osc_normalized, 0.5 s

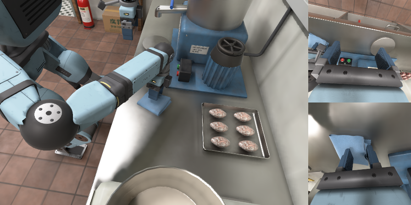R 594 -158 26, -6 -20 -98, 30 93 -21, 40. L 457 38 173, 0 0 -100, 0 100 0, 94. Camera 625 -619 576, -5 60 -80, 99 14 5

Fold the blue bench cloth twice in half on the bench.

[-0.032, 0.057, -0.034, 0.079, -0.023, -0.123, 0.22, 0.000, 0.000, 0.000, 0.000, 0.000, 0.000, -1.00]
